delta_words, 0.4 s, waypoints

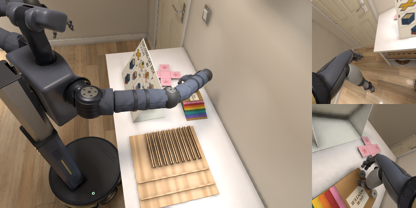R 235 941 883, 0 100 0, -61 0 79, 40, tips 15 19 124, 24 74 125, 6 74 125, -10 40 66, -22 39 59. L -501 720 1096, 0 100 0, -66 0 -75, 96, tips 15 12 123, 21 -106 124, 4 -106 125, -13 -107 122, -28 -104 102. Base. Camera 1002, 5 78 63, 100 -6 0

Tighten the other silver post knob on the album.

R right 0 tipaway 0 close 13t500507500i500494500m500492500l500500500 L right 0 B500500500
